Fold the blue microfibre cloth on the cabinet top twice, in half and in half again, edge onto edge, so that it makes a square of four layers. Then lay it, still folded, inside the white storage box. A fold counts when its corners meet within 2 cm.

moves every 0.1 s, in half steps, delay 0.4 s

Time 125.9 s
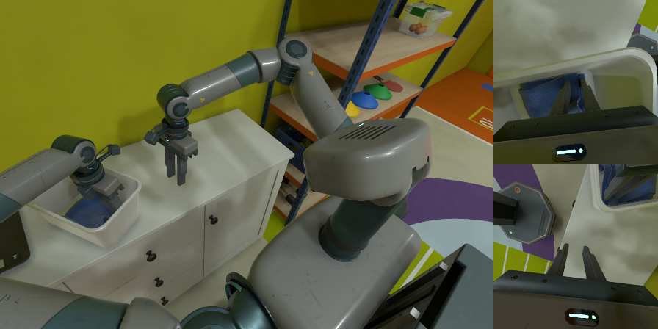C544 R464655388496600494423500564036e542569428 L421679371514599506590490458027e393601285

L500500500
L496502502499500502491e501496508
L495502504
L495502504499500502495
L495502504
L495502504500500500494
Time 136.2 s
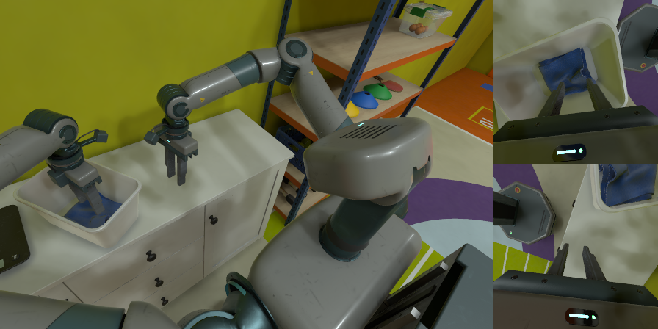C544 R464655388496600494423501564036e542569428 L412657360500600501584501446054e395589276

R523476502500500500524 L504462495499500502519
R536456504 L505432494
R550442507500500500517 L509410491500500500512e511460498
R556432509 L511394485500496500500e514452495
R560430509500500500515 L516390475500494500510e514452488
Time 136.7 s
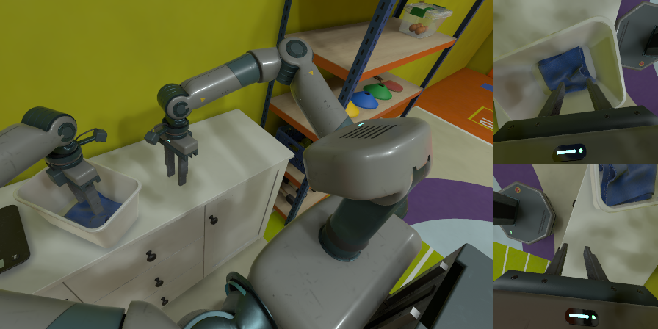C544 R465654388496600494423501564056e542569428 L411656359500600500584500446069e395588276

R560428509 L522394464499490502500e514454481
R559432508500500500508 L525402456499486502505e513458475
R550442507 L525420459500486500500e512466477
R541454505 L522438467498488499500
R525470503 L514462478
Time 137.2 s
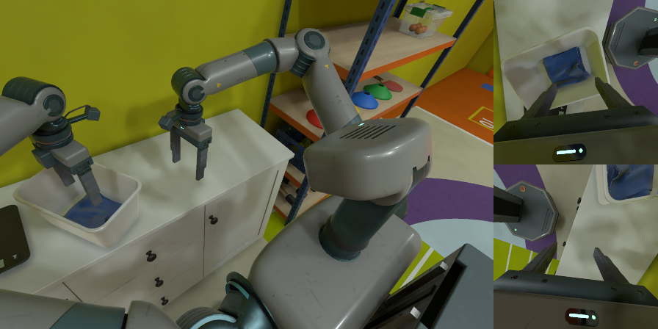C544 R475642389496600494423500564092e552563430 L413637357500600500585500447095e397581274

hold
hold
hold
hold
hold
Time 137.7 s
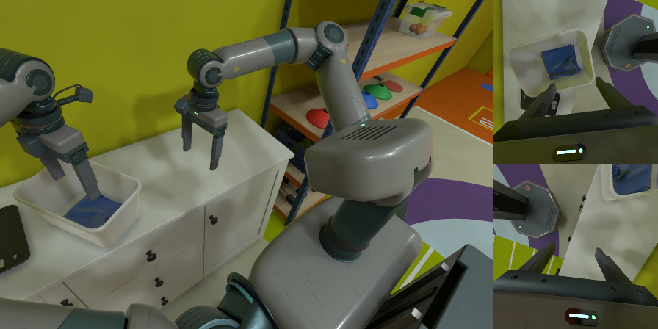C544 R483633391495600494423500564100e562557431 L417624350500600500589500454100e399574269

hold
hold
hold
hold
hold
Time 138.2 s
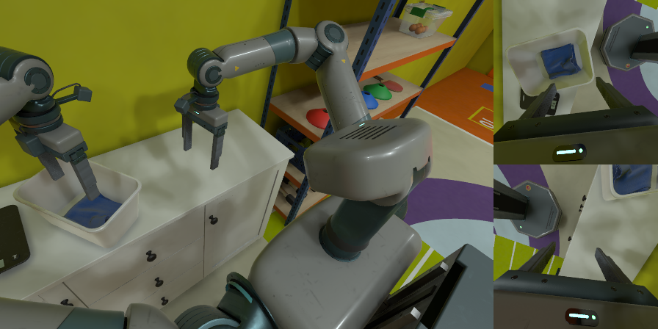C544 R483632391496600494423500564100e562557431 L417624349500600499589500454100e399574269

hold
hold
hold
hold
hold
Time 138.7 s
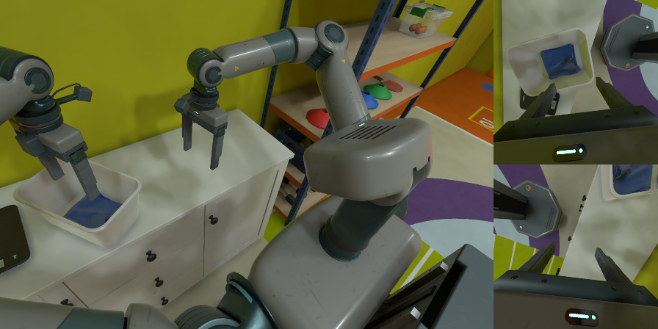C544 R483632391496600494423500564100e562557431 L417624350500600499589500454100e399574269

done
